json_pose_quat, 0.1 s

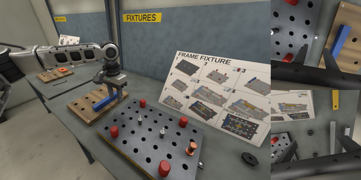R 432 -340 216, 0 0 -100, -20 -98 0, 110. L 448 237 103, 0 0 -100, 29 96 0, 44. Base. Head 19 34. Camera 124 29 398, 78 27 -56, 32 -95 0
{"right": {"position": [0.432, -0.340, 0.216], "rotation": [0.001, -0.995, 0.101, -0.002], "gripper": 0.110}, "left": {"position": [0.448, 0.237, 0.103], "rotation": [0.002, -0.146, -0.989, 0.001], "gripper": 0.044}, "base": [0.000, 0.000, 0.000], "head": [0.330, 0.596]}

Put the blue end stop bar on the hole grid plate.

{"left": {"position": [0.463, 0.284, 0.101], "gripper": 0.047}}
